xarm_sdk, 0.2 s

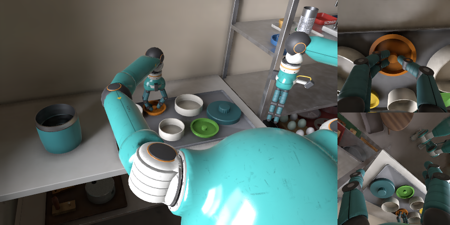R 378 -250 986, 0 0 -100, -76 64 0, 126, tips 0 -75 146, 12 74 147, -12 74 147. L 656 142 844, 0 0 -100, 0 -100 0, 16, tips 0 17 146, 12 -16 147, -12 -16 147. Base. Camera -294 301 1534, 78 -18 -60, -21 -98 2
right.set_servo_cartesian([377.5, -250.5, 985.6, 180.0, -0.2, -130.1])
right.set_gripper_position(850)
right.move_thumb(0.0, -74.9, 145.6)
right.move_index(11.5, 73.6, 146.7)
right.move_middle(-11.5, 73.6, 146.7)
left.set_servo_cartesian([655.5, 141.8, 844.0, -179.9, 0.0, 0.0])
left.set_gripper_position(107)
left.move_thumb(0.0, 16.7, 145.5)
left.move_index(11.5, -16.1, 146.8)
left.move_middle(-11.5, -16.5, 146.9)
base.move(0.0, 0.0, 0.0)

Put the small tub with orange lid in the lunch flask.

left.set_servo_cartesian([655.5, 141.7, 843.9, -180.0, 0.0, 0.0])
left.set_gripper_position(0)
left.move_thumb(0.0, 15.4, 144.7)
left.move_index(11.5, -14.6, 145.9)
left.move_middle(-11.5, -14.2, 146.0)
